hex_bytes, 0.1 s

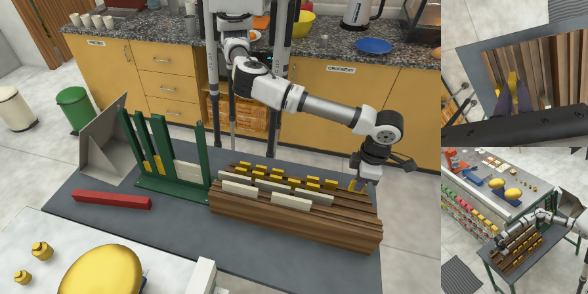R 367 667 481, 0 100 0, -32 0 -95, 11. Base. Camera 803, -4 71 70, 100 6 0

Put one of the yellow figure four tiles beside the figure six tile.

7B580A73D800800800FFF800800800
